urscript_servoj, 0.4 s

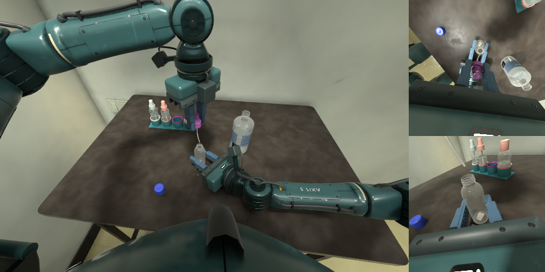R joints 55 36 -97 119 -30 -37 -91, 424 53 35, 63 74 -21, 76 -65 0, 33. L joints 101 24 -83 102 102 -99 129, 410 54 190, 0 0 -100, 77 -64 0, 22. Torso joints 270. Base. Head 5 45. Camera 110 7 444, 70 6 -71, 9 -100 0
servoj([0.9633, 0.6293, -1.6883, 2.0742, -0.5227, -0.6536, -1.5910]) # right
rq_move(178) # right
servoj([1.7692, 0.4276, -1.4554, 1.7772, 1.7885, -1.7286, 2.2591]) # left
rq_move(203) # left
set_torso([0.270])
set_base([0.000, 0.000, 0.0000])
set_head([0.0877, 0.7857])

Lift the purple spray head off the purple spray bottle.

rq_move(131) # right
rq_move(255) # left
